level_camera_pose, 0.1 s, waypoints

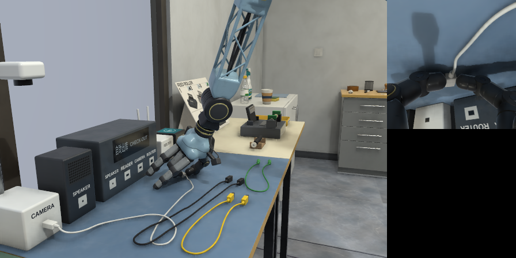R -39 373 1031, -37 87 32, -77 -10 -63, 13, tips 0 -20 158, 30 117 163, 0 16 160, -30 109 168. Camera 382, 0 21 98, 100 1 0
R490593508463587532423490437013t500500500i500500500m500500500r500500500

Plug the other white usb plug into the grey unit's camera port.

R490593508464587533422492438000t500504497i500493505m500493496r500498501
